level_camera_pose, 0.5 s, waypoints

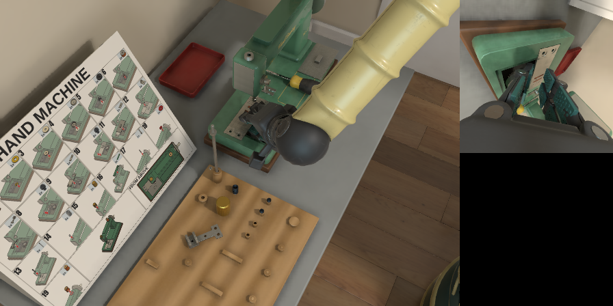R 49 770 621, -27 65 71, -59 -69 41, 23. Base. Camera 840, -1 82 57, 100 1 0
R512693405473565571441431541023 B500500500

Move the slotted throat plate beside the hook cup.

R513692405462552577454417533013
